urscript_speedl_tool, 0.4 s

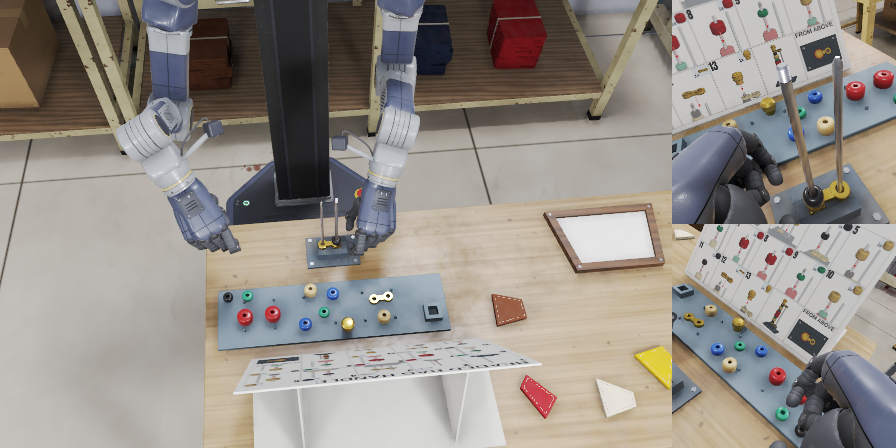R -186 976 622, 31 94 14, 41 0 -91, 18, tips 17 23 107, 17 71 108, 6 43 74, -10 40 66, -21 39 59. L 26 1054 662, -39 92 -3, -9 0 100, 16, tips 17 -25 107, 17 -68 108, 7 -44 74, -10 -40 66, -22 -39 59. Base. Camera 1101, 0 83 55, 100 0 0

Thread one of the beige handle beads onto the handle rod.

speedl(in_tool([0.060, 0.123, 0.118, 0.23, -0.06, -0.64]), a=5) # right
rq_move(205) # right
set_thumb([0.000, 0.000, 0.000]) # right
set_index([0.000, 0.000, 0.000]) # right
set_middle([0.000, 0.000, 0.000]) # right
set_ring([0.000, 0.000, 0.000]) # right
set_little([0.000, 0.000, 0.000]) # right
speedl(in_tool([-0.126, -0.016, -0.174, -0.11, -0.07, 0.32]), a=5) # left
rq_move(212) # left
set_thumb([0.000, 0.000, 0.000]) # left
set_index([0.000, 0.000, 0.000]) # left
set_middle([0.000, 0.000, 0.000]) # left
set_ring([0.000, 0.000, 0.000]) # left
set_little([0.000, 0.000, 0.000]) # left
set_base([0.000, 0.000, 0.000])
